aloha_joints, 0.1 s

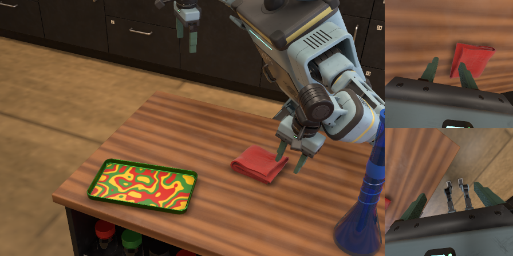R joints 152 7 -88 80 -61 100 -104, 459 20 205, 0 0 -100, 0 -100 0, 110. L joints 6 77 55 107 -85 112 43, 361 546 71, 12 -17 -98, 52 -83 21, 47. Torso joints 342. Camera 964 1404 891, -29 -76 -57, -94 35 1
[0.103, 1.343, 0.958, 1.859, -1.477, 1.957, 0.746, 0.43, 2.655, 0.129, -1.539, 1.402, -1.059, 1.747, -1.813, 1.00, 0.342]

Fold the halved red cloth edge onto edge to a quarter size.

[0.092, 1.452, 0.890, 1.847, -1.446, 1.912, 0.600, 0.39, 2.655, 0.128, -1.539, 1.402, -1.059, 1.747, -1.814, 1.00, 0.342]
